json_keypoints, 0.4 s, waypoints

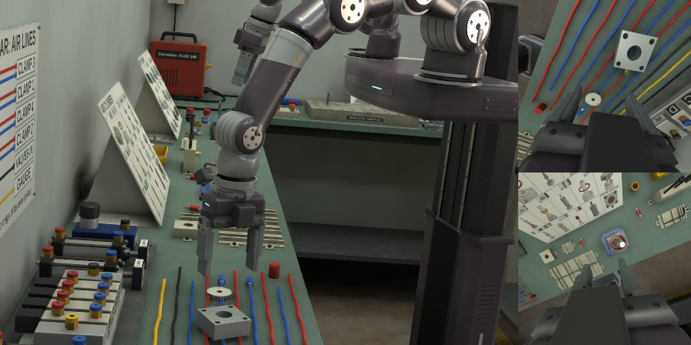R 337 -325 314, 23 -12 -97, -45 -89 1, 50. L 509 356 84, 0 -1 -100, 97 24 0, 80. Base. Camera 842 1600 543, -28 -93 -22, -96 26 9
{"right": {"points": [309.3, -310.2, 429.8, 352.2, -293.4, 313.6, 321.0, -355.7, 314.0]}, "left": {"points": [509.4, 356.7, 204.5, 557.9, 368.0, 84.4, 460.9, 343.9, 84.5]}, "base": [0.0, 0.0, 0.000]}

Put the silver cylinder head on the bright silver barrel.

{"right": {"points": [309.0, -311.0, 429.6, 352.0, -294.2, 313.4, 320.7, -356.5, 313.8]}, "left": {"points": [508.8, 355.6, 205.1, 557.4, 367.1, 85.1, 460.4, 343.0, 85.1]}, "base": [25.0, 71.6, 0.002]}
